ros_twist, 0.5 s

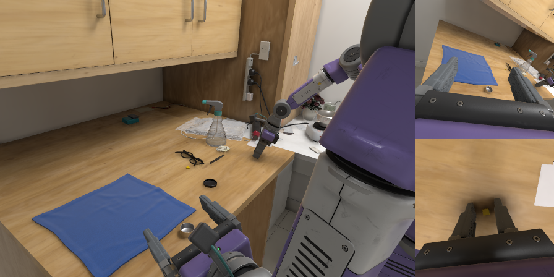R 563 -313 766, 32 12 -94, 36 -93 0, 36. L 365 412 980, 93 -36 -7, -33 -91 26, 94. Camera 134 676 1279, 53 -75 -40, -81 -59 4

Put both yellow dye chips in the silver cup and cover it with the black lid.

right_twist: {linear: {x: 0.000, y: 0.000, z: 0.002}, angular: {x: 0.00, y: 0.00, z: 0.00}}
right_gripper: {position: 0.000}
left_twist: {linear: {x: 0.000, y: 0.000, z: 0.000}, angular: {x: 0.00, y: 0.00, z: 0.00}}
left_gripper: {position: 0.094}
